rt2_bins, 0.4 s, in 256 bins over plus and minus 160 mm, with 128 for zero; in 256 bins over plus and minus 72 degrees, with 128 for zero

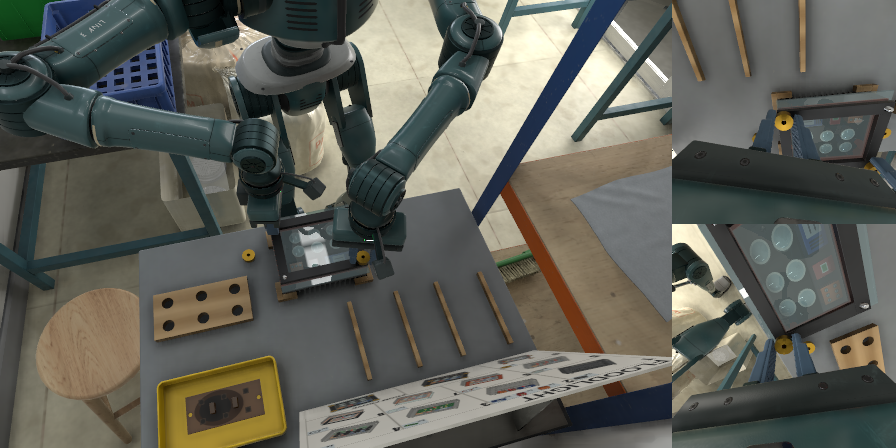R 369 -238 78, 0 1 -100, 90 -44 0, 24. L 504 -122 78, 0 -1 -100, -51 -86 1, 24. Base. Camera 759 -321 738, -44 24 -86, 44 90 3

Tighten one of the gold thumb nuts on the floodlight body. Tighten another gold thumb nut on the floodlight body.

0 128 128 128 127 128 43 254 128 128 128 129 128 39 255 128 128 128
